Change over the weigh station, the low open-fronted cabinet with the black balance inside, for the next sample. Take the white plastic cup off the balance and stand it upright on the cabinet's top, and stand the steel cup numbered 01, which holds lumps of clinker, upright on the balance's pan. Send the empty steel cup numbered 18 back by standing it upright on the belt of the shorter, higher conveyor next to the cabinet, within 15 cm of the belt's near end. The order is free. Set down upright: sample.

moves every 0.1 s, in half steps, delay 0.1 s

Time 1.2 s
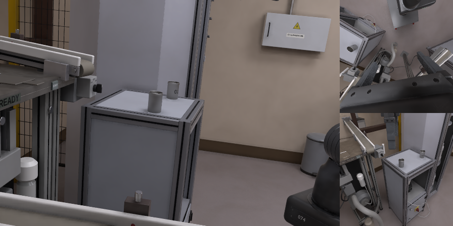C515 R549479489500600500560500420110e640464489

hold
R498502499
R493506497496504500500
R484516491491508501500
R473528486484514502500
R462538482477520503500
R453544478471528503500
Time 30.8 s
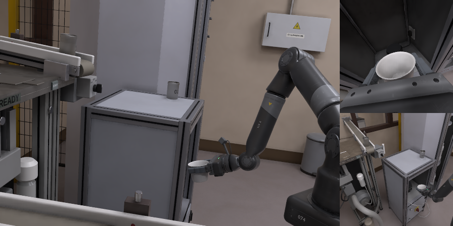C515 R536639596414535537540500592082e617522581

R537450490500502500500
R527446492500504500500e526448470
R520442493
R517438496500502500500
R511432494
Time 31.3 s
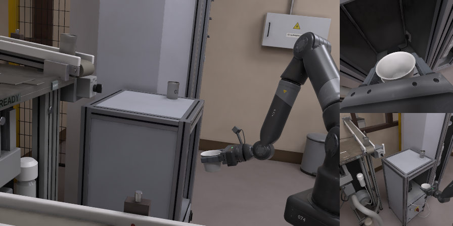C515 R546625594415535540542500591082e625508573

R511428496502502501500
R508428497502504501500e517436440
R506430496
R503428497
R499430497
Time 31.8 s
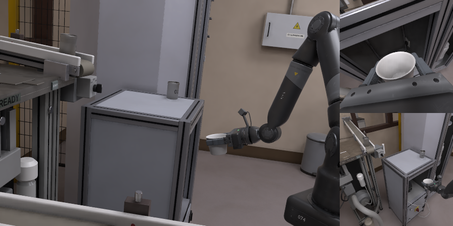C515 R549606592416534542544499590082e628490557

R496428498
R496426498e509450423
R496426498
R496428498
R494432498
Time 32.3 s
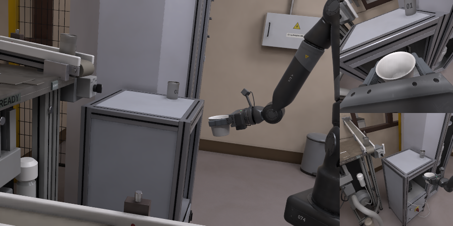C515 R548586592416534542544499590082e630475536

R492434499
R486436498
R479440498
R464442502
R452444506500498500500
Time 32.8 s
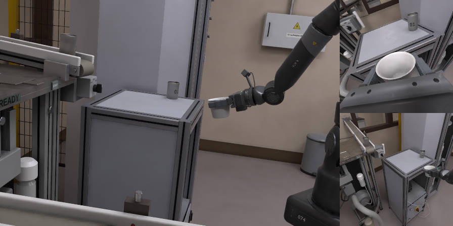C515 R545569591416534542544499590082e629468517

R442454508
R439468511e496502509
R437484510499498502500
R437494510
R431500508500496500500
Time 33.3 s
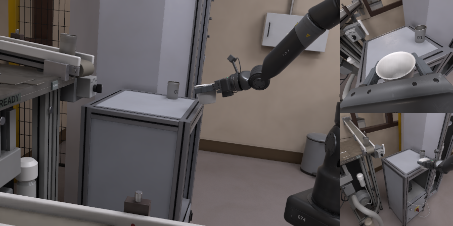C515 R530558593415534540543500590082e627467515

R431500510
R430500511500498500500
R431500510500498500500
R433500508
R435504509502498501500
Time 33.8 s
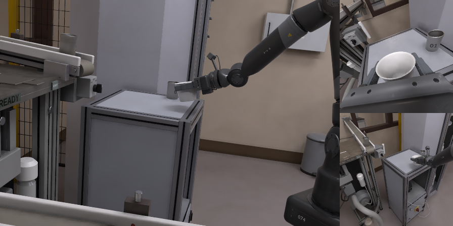C515 R511558596414535538541500591082e621472527

R437516510e470526546
R440526509500498500500
R449530507
R457528503500498500500
R471520501
